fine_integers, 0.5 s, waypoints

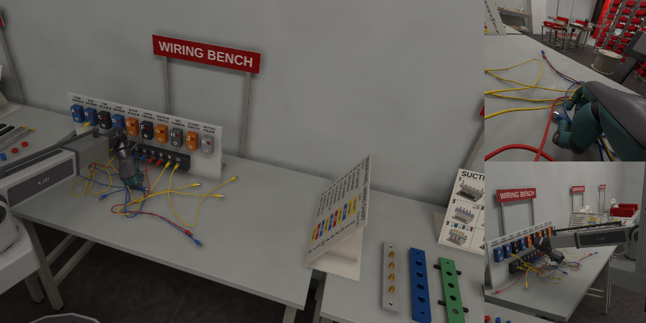R 636 21 26, 29 -33 -90, -75 -66 0, 7, tips 18 30 104, 18 66 105, 6 36 86, -8 31 78, -18 32 70. Base. Camera -146 -984 1047, 68 44 -58, 58 -81 6
63597,2055,2583,26321,-11913,6143,660,1758,2951,10359,1773,6617,10479,601,3604,8611,-848,3112,7809,-1794,3210,7012,0,0,0

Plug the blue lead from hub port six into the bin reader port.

63880,1599,361,26318,-11928,6170,898,1759,2846,10390,1779,6848,10546,583,3684,8694,-837,3172,7770,-1798,3242,7125,-14,18,0
